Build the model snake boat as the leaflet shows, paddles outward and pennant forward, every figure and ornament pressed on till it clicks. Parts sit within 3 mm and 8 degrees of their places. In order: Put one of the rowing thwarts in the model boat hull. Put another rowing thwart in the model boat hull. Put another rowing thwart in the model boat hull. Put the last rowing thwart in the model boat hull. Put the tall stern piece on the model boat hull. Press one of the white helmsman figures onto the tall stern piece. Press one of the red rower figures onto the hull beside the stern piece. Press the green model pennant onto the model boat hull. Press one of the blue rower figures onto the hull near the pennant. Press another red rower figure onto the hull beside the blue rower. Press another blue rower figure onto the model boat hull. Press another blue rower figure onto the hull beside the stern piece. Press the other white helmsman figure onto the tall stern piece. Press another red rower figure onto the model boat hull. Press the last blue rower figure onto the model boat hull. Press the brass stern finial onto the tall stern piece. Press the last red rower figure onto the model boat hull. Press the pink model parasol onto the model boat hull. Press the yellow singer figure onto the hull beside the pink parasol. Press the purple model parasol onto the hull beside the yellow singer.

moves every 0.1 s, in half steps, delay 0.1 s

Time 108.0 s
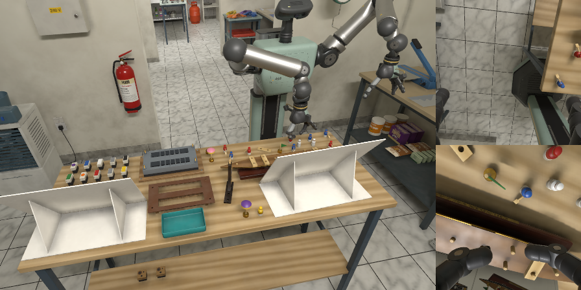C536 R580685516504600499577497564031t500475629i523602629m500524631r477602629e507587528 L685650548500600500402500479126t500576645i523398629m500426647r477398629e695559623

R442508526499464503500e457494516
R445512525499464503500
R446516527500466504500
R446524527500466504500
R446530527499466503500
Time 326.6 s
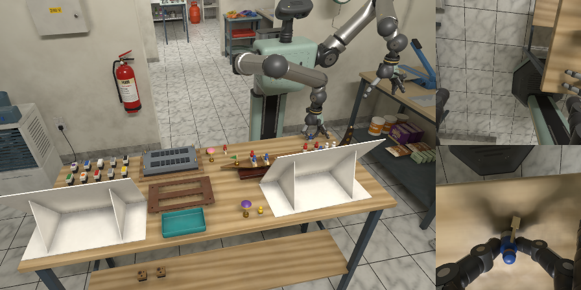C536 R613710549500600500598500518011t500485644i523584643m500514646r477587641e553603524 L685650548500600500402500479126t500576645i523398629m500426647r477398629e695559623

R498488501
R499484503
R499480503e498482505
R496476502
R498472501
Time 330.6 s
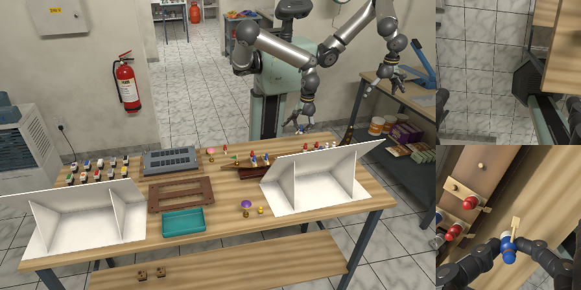C536 R589678520498600499420499560011t500485644i523584643m500514646r477587641e524572536 L685650548500600500402500479126t500576645i523398629m500426647r477398629e695559623

R490488476501462502500e505488511
R491490478501462502500e509488511
R493492479500462500500
R495494478500462500500
R498496479500462500500
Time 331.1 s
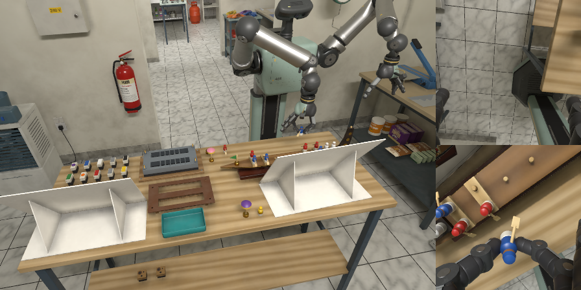C536 R588676513498600499404498528011t500485644i523584643m500514646r477587641e525569538 L685650548500600500402500479126t500576645i523398629m500426647r477398629e695559623

R498496479498464501500
R501496480499462503500
R503498481501462502500e516504496
R507500480500464500500e510514487
R510504476500462500500
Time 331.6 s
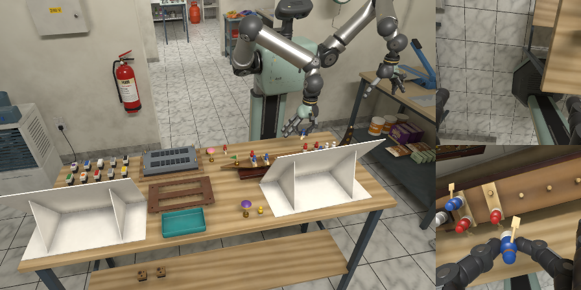C536 R589676507497600498400497492011t500485644i523584643m500514646r477587641e528570538 L685650548500600500402500479126t500576645i523398629m500426647r477398629e695559623

R509508475501462502500
R511508474500462500500e519522483
R511510474500462500500e516524481
R512512476500462500500e519524483
R511512478500464500500e519524483
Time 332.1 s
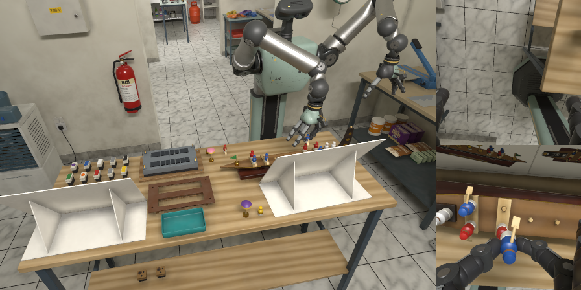C536 R593679499497600498410496457011t500485644i523584643m500514646r477587641e533574534 L685650548500600500402500479126t500576645i523398629m500426647r477398629e695559623

R508514484501466502500e519520488
R506514489500478500500e518514492
R502516495
R499516498
R496518500
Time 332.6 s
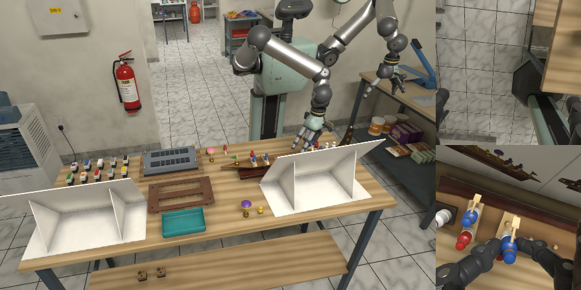C536 R595683496497600498418496443011t500485644i523584643m500514646r477587641e536578532 L685650548500600500402500479126t500576645i523398629m500426647r477398629e695559623

R496522502
R496524502e502524484
R499522503e499528483
R498518501e500524485
R498512501e502516490
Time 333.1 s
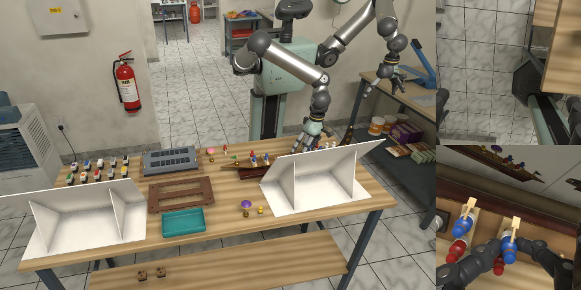C536 R595690496497600498418496443011t500485644i523584643m500514646r477587641e536583529 L685650548500600500402500479126t500576645i523398629m500426647r477398629e695559623

R497506503
hold
hold
hold
R496502500t500525487i500505497m500463478
R496504500500498500500t500526486m500461476
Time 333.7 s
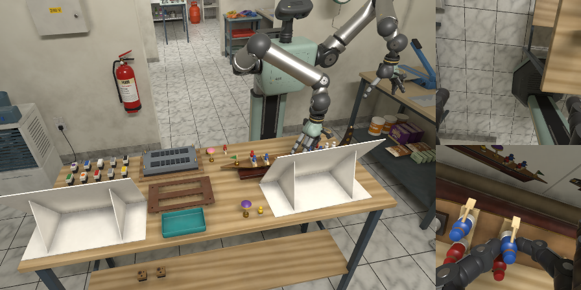C536 R595691496497600498418496443011t500485644i523584643m500514646r477587641e536584528 L685650548500600500402500479126t500576645i523398629m500426647r477398629e695559623

R496504502t500527486m500461475
R498502501
R499502503
R499504503
R497504503
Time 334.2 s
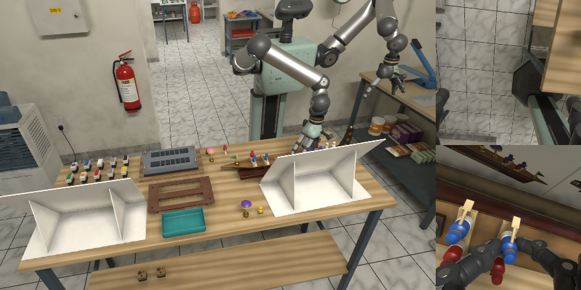C536 R595692496497600498418496442011t500485644i523589640m500514646r477587641e536585528 L685650548500600500402500479126t500576645i523398629m500426647r477398629e695559623

R496504502
R496504502
R498504501
R498504501
R498506501
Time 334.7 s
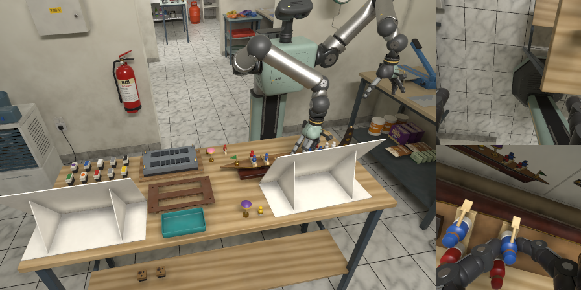C536 R595693496497600498418496442011t500485644i523589640m500514646r477587641e536585528 L685650548500600500402500479126t500576645i523398629m500426647r477398629e695559623

R496508502
R496510502
R496512502
R498516501
hold
R496516500
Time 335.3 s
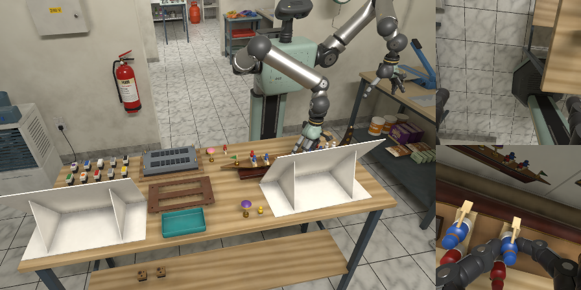C536 R595694496497600497418496442010t500486644i523589640m500514646r477587641e536586527 L685650548500600500402500479126t500576645i523398629m500426647r477398629e695559623

hold
hold
R496512502
R496506502
R498502501
R498500501
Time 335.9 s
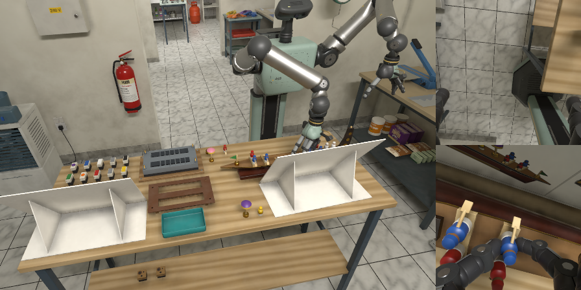C536 R595694496497600498418496442010t500485644i523589640m500514646r477587641e536586527 L685650548500600500402500479126t500576645i523398629m500426647r477398629e695559623

R496498502
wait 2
Rt500522489m500467481
Rt500516493i500499500m500475488
R498498501t500512495m500480491
R498496501t500510496m500484493
R498494501t500508497i500497502m500487495
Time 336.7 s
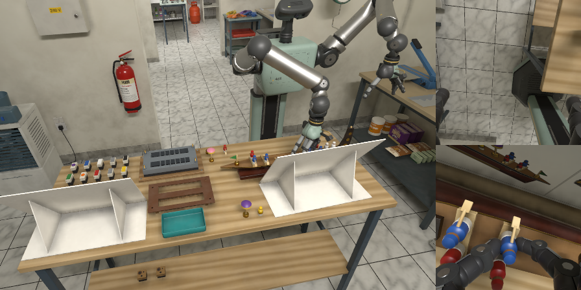C536 R595693496497600498418496442012t500484644i523587641m500514646r477587641e536586528 L685650548500600500402500479126t500576645i523398629m500426647r477398629e695559623

Rt500507498i500495503m500489496
R499494503t500507498m500490497
Rt500506498i500498501m500491497
Rm500492497r500501499
Rt500505498
Rt500504499m500494498
Rt500501499m500498499
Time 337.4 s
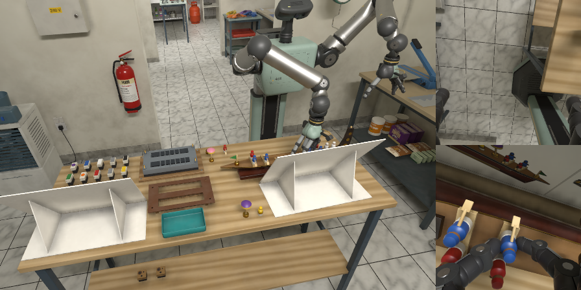C536 R595693496497600498418496442014t500484645i523583643m500515647r477587641e536585528 L685650548500600500402500479126t500576645i523398629m500426647r477398629e695559624

Rt500499500m500501500r500499501
Rr500499501
R496498502t500499500
Rt500499500m500501500
Rt500496500m500503500
Rt500494500i500506496m500505500r500505496
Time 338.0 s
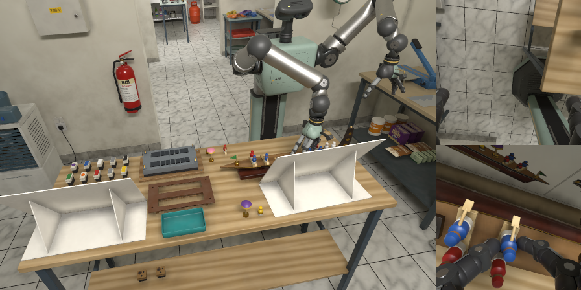C536 R595693496497600498418496442018t500481645i523583643m500517647r477587642e536585528 L685650548500600500402500479126t500576645i523398629m500426647r477398629e695559623

Rt500496500i500511493r500508494
Ri500515490r500509494
Ri500512491r500511491
Ri500509493r500509493
hold
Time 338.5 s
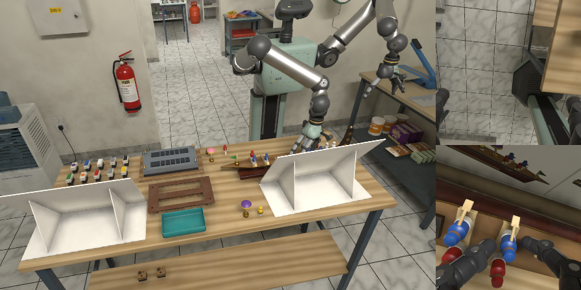C536 R595693496497600498418496442026t500478645i523599632m500521647r477599632e536585528 L685650548500600500402500479126t500576645i523398629m500426647r477398629e695559623

Ri500503497r500504497
Ri500501499
Ri500501499
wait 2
R498496501 L496496502
R498490501e504494498 L496488502e500490494
R497480503e504482498 L498478501e500480494
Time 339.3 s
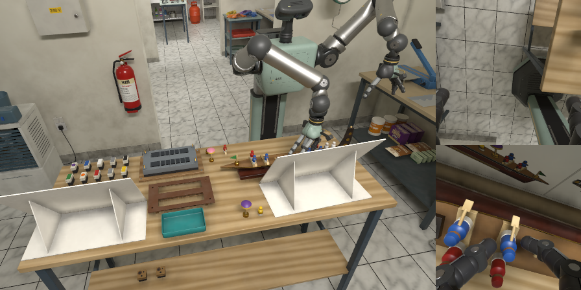C536 R595692496497600498418496442026t500478645i523602629m500522647r477602629e536584528 L685649548500600500402500479126t500576645i523398629m500426647r477398629e694558623

R497470503e504472498 L499470503e500470494
R496460502e504466498 L497462503e500462494
R498452501e504460498 L497452503e498458494
R498446501e503456501 L496444502e495454498
R497452503e503458501 L496450502e496456495
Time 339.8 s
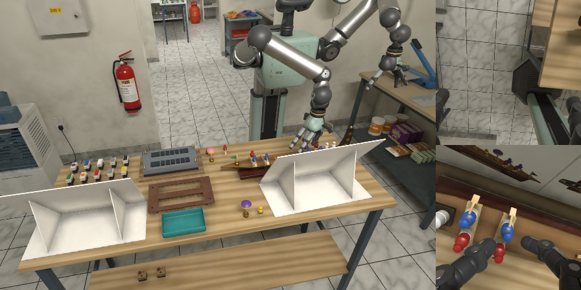C536 R595681496497600498418496442026t500478645i523602629m500522647r477602629e536574528 L685638548500600500402500479126t500576645i523398629m500426647r477398629e694548624

R497454503e504458500 L498454501e498456494
R498456501e504460498 L499456503e500458494
R498456501e504462498 L499458503e500460494
R498460501e504464498 L496460502e500460494
R496462502e504464498 L496460502e500460494
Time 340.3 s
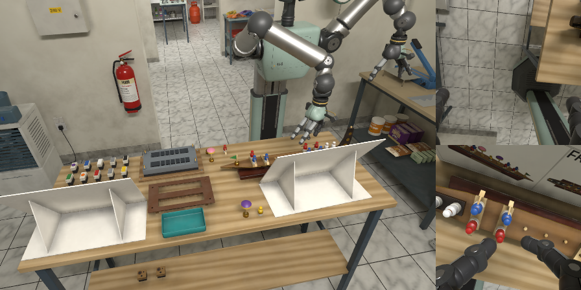C536 R595669496497600498418496442026t500478645i523602629m500522647r477602629e536562528 L685626548500600500402500479126t500576645i523398629m500426647r477398629e694537624

R496460502e504464498 L496458502e500460494
R496460502e504464498 L496460502e500460494
R497458503e504462498 L497458503e500460494
R499456503e504460498 L499454503e500458494
R498454501e504460498 L497454503e500458494
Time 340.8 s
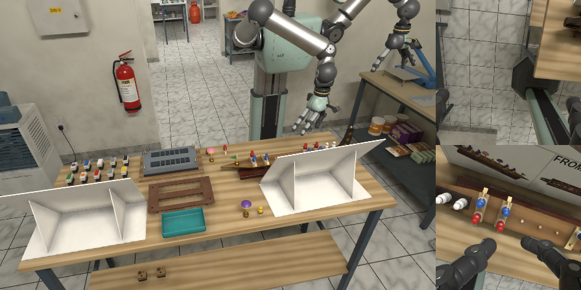C536 R595658496497600498418496442026t500478645i523602629m500522647r477602629e536551528 L685615548500600500402500479126t500576645i523398629m500426647r477398629e694525624

R496458502e504462498 L496458502e500458494
R496458502e504462498 L496458502e500458494
R496460502e504464498 L497460503e500460494
R497458503e504462498 L497458503e500460494
R497458503e504462498 L496458502e500460494
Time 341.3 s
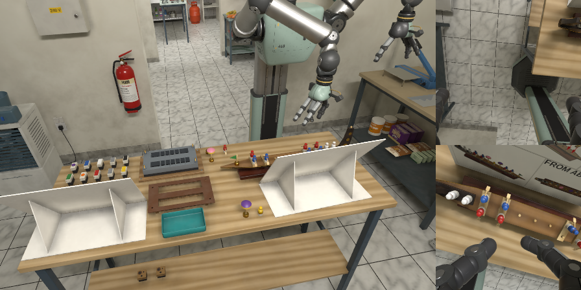C536 R595647496497600498418496442026t500478645i523602629m500522647r477602629e536540528 L685604548500600500402500479126t500576645i523398629m500426647r477398629e694514624

R499458503e504464498 L496458502e499460492
R498458501e504464498 L498458501e498458494
R496462502e506464498 L499460503e500460494
R496470502e507468495 L497468503e505464491
R497480503e507478495 L496478502e504474490
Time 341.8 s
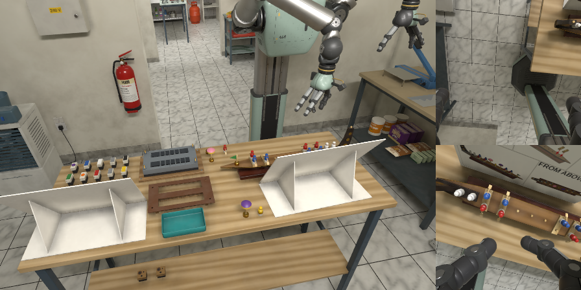C536 R595636496497600498418496442026t500478645i523602629m500522647r477602629e536529528 L685594548500600500402500479126t500576645i523398629m500426647r477398629e694503624

R497488503e506492498 L496488502e501486491
hold
hold
hold
hold
R493500503m500499500
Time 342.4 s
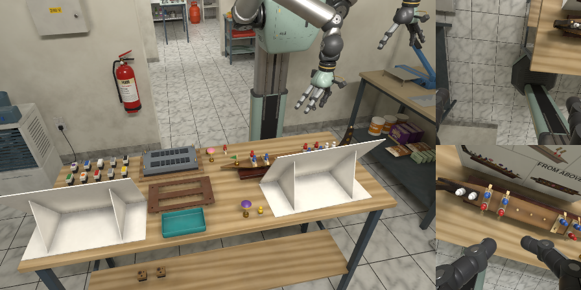C536 R595635496497600498418496442026t500478645i523602629m500522647r477602629e536528528 L685593548500600500402500479126t500576645i523398629m500426647r477398629e695502623

R489504505t500499500m500500499
R482508509
R473512513500502500500
R464518517500508500500
R459520521500518500500
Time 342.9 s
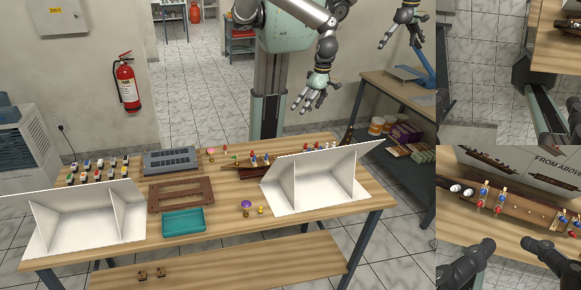C536 R589639499496600498417496445027t500477645i523602629m500521646r477602629e531528527 L685592548500600500402500479126t500576645i523398629m500426647r477398629e695502624

R455520521500528500500
R453522522498534501500
R453524522498536501500
R453524522500536500500e454528489
R452522520500538500500e449538486
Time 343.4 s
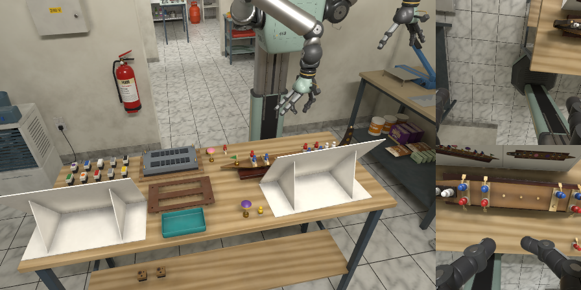C536 R577645504496600498404495473027t500477645i523603629m500521646r477602629e519533524 L685592548500600500402500479126t500576645i523398629m500426647r477398629e695502624

R452522520500538500500
R452524520500536500500
R454524519500536500500
R452522520498538501500
R452522520498536501500
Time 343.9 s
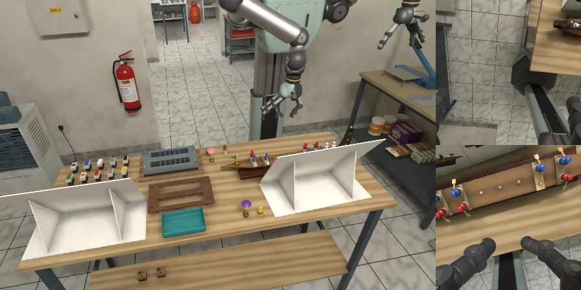C536 R564652509495600499400495509027t500477645i523603629m500521646r477602629e506540523 L685592548500600500402500479126t500576645i523398629m500426647r477398629e695502623

R454522519500536500500
R453522517500536500500
R450524516500538500500e450536505
R451524518500536500500e447542509
R452522515497536499500
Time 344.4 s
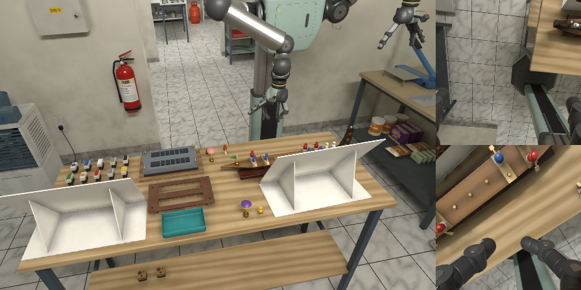C536 R552659513495600501410496542027t500477645i523603629m500521646r477602629e493548525 L685592548500600500402500479126t500576645i523398629m500426647r477398629e695502623

R452520515498536501500
R453520517500538500500
R453522517500536500500e449540517
R452520515498536501500e448540521
R450522516498538501500
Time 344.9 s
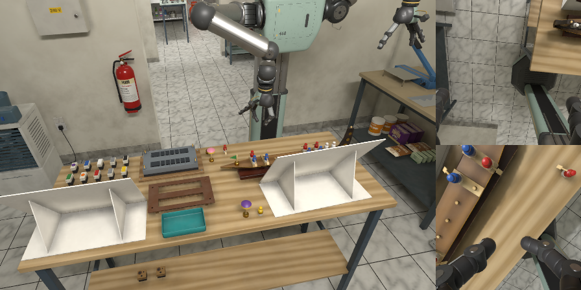C536 R539665517496600501430496571027t500477645i523603629m500521646r477602629e479557530 L685592548500600500402500479126t500576645i523398629m500426647r477398629e695502623

R452522515497538499500
R451520514497538499500
R450518514500536500500
R448518515500536500500e453530537
R447518513497538499500e450530542
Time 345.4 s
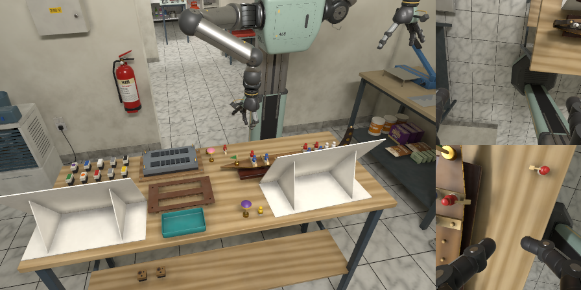C536 R525670520497600501459497591027t500477645i523602629m500521646r477602629e466563539 L685592548500600500402500479126t500576645i523398629m500426647r477398629e694502623

R445518514498538501500e455524542
R443518513500536500500e459516543
R443518515499536498500 Le498502496
R444516512497538499500
R445518514498538501500
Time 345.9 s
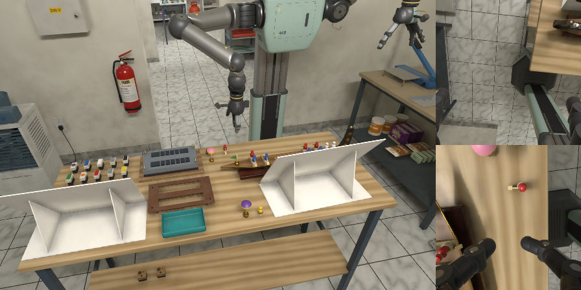C536 R510676523498600501493499600027t500477645i523603629m500521646r477602629e454569553 L685593548500600500402500479126t500576645i523398629m500426647r477398629e695502623

R446514511498536501500
R446518511499536498500
R448518511499536498500
R451520512498536501500
R454520510498536501500
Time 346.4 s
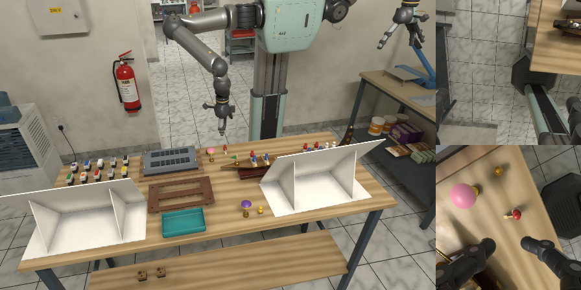C536 R495681526499600501528500596027t500477645i523603629m500521646r477602629e447572566 L685592548500600500402500479126t500576645i523398629m500426647r477398629e695502623

R456522508497536499500
R457524507497526499500
R461524505500512500500
R465526504500504500500
R467530503
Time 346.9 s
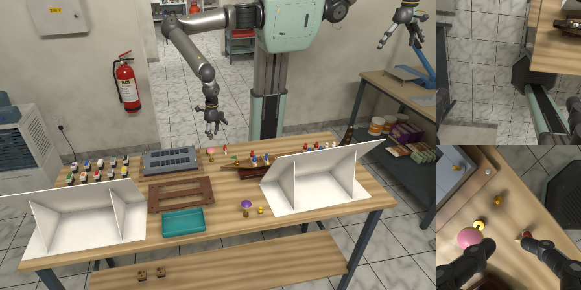C536 R484688527500600500546500589027t500477645i523603629m500521646r477602629e444574572 L684592548500600500402500479126t500576645i523398629m500426647r477398629e695502623

R471536503
R476540504
R482536503
R487528501
R492520501e503512497
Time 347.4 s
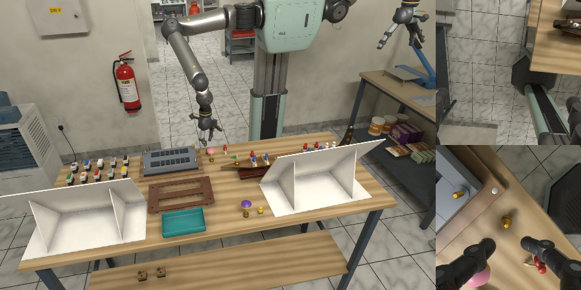C536 R478698527500600500546500589027t500477645i523603629m500521646r477602629e445575571 L684592548500600500402500479126t500576645i523398629m500426647r477398629e695502623

R497512503
R497504503
hold
hold
hold
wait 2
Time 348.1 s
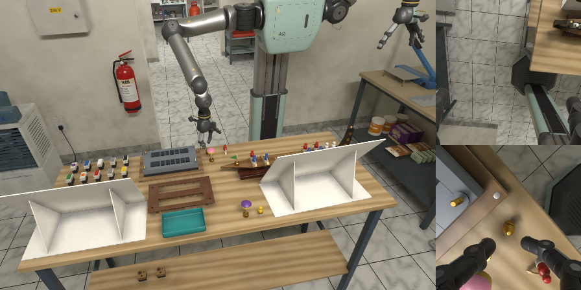C536 R477700527500600500546500589027t500477645i523603629m500521646r477602629e445577571 L685592548500600500402500479126t500576645i523398629m500426647r477398629e694502623

R503498503
hold
R503498503
hold
hold
R502502504
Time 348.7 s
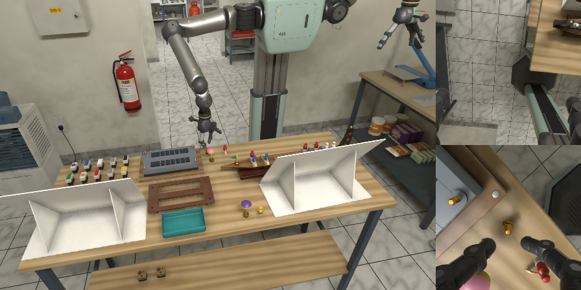C536 R477700527500600500546500589027t500477645i523603629m500521646r477602629e445577571 L685592548500600500402500479126t500576645i523398629m500426647r477398629e694502623

R500508504
R500520504
R502528504
R501526502
R500518500
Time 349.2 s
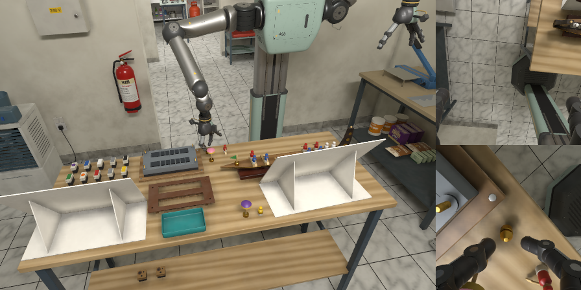C536 R477706527500600500546500589027t500477645i523603629m500521646r477602629e446579568 L685592548500600500402500479126t500576645i523398629m500426647r477398629e694502623

R501514502
R502514504
R501510502
R501506502
R502504504
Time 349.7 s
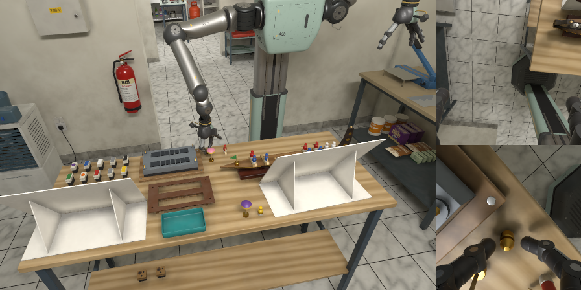C536 R477710527500600500546500589027t500477645i523603629m500521646r477602629e447580566 L685592548500600500402500479126t500576645i523398629m500426647r477398629e694502623

R502502504
R501500502
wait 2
Rt500503499m500499500
Rt500506499m500496500
Rt500506500
Rm500496500
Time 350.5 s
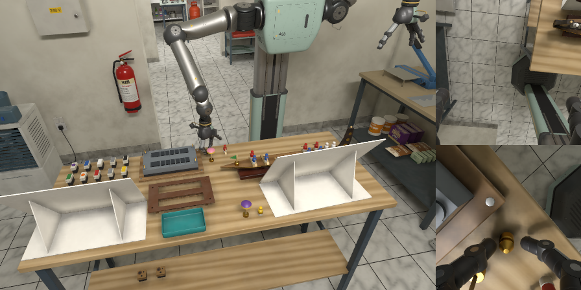C536 R477710528500600500546500589022t500480645i523603629m500520646r477602629e447580565 L685592548500600500402500479126t500576645i523398629m500426647r477398629e694502623

Rt500504500m500496500
Rt500505500m500496500
Rt500505500m500496500
Rt500501500m500499500
Rt500506497i500498502m500490496r500499501
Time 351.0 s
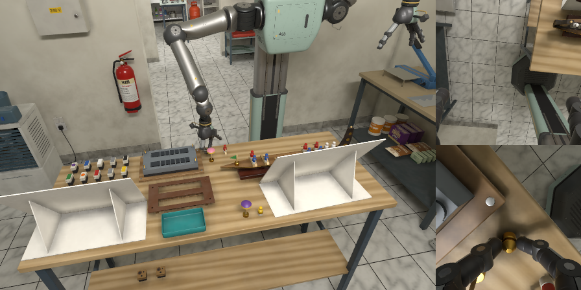C536 R477710527500600500546500589014t500484645i523603629m500516647r477602629e447580565 L685592548500600500402500479126t500576645i523398629m500426647r477398629e694502623

Rt500513494i500495505m500479491r500496503
Rt500518491i500494505m500472485r500493506
Ri500494505m500473486r500493505
Rt500518492i500494505r500494505
Rt500517492i500494505r500494505
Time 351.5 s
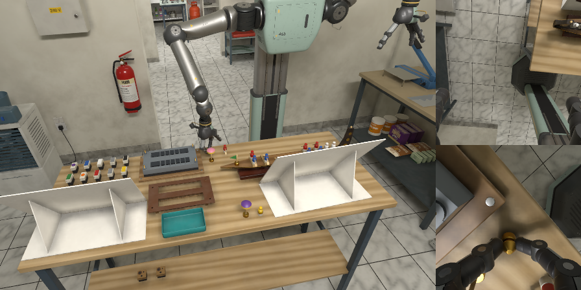C536 R477710527500600500546500589010t500486644i523596635m500514646r477595636e447580565 L684592548500600500402500479126t500576645i523398629m500426647r477398629e694502623

Ri500493505r500493504
Rr500495504
Rr500495503
Ri500497502r500494503
Ri500497502r500496502
Rr500496502
